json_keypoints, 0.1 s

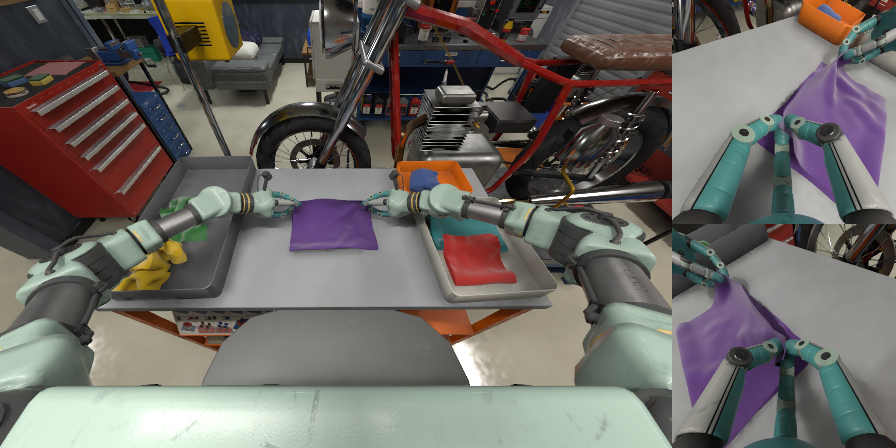R 616 -107 933, 42 75 -50, 45 -66 -61, 0, tips 0 -9 148, 6 5 147, -3 6 147. L 614 138 934, 44 -75 -50, -43 -66 61, 0, tips 0 9 148, 6 -5 148, -4 -6 147. Base. Head 0 52. Camera 102 0 1488, 61 0 -79, 0 -100 0
{"right": {"points": [565.3, -197.0, 993.5, 611.8, -100.0, 939.5, 620.8, -113.1, 927.4], "thumb": [0.0, -8.9, 148.3], "index": [6.0, 5.1, 147.0], "middle": [-2.9, 6.5, 147.4]}, "left": {"points": [561.0, 227.4, 994.2, 609.2, 131.1, 940.3, 617.9, 144.4, 928.1], "thumb": [0.0, 8.9, 148.0], "index": [6.4, -4.6, 148.3], "middle": [-4.3, -5.7, 147.3]}, "base": [0.0, 0.0, 0.000], "head": [0.000, 0.907]}

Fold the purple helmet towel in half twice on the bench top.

{"right": {"points": [579.7, -196.2, 987.8, 622.1, -96.5, 933.7, 635.1, -118.3, 913.5], "thumb": [0.0, 10.4, 137.3], "index": [-12.3, -7.1, 133.9], "middle": [14.9, -8.8, 133.1]}, "left": {"points": [573.9, 227.0, 988.5, 618.6, 128.5, 934.2, 631.2, 150.3, 914.4], "thumb": [0.0, -9.1, 138.3], "index": [-14.5, 8.4, 133.7], "middle": [13.6, 8.4, 133.2]}, "head": [-0.001, 0.907]}
